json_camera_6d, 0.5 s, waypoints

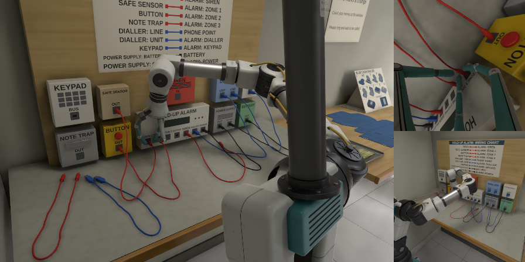R -176 45 1021, -23 76 61, -51 -62 59, 24, tips 0 -19 167, 16 9 199, -16 8 200. Base. Camera 495, 5 -92 -39
{"arm": {"position": [-0.176, 0.045, 1.021], "rotation": [-0.829, 0.177, -0.530, -0.511, -0.625, 0.591], "gripper": 0.024, "thumb": [0.000, -0.019, 0.167], "index": [0.016, 0.009, 0.199], "middle": [-0.016, 0.008, 0.200]}, "base": [0.000, 0.000, 0.000]}

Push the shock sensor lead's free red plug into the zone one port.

{"arm": {"position": [-0.167, 0.055, 1.011], "rotation": [-0.829, 0.179, -0.530, -0.507, -0.638, 0.579], "gripper": 0.023, "thumb": [0.000, -0.019, 0.167], "index": [0.016, 0.009, 0.199], "middle": [-0.015, 0.008, 0.199]}, "base": [0.000, 0.000, 0.000]}
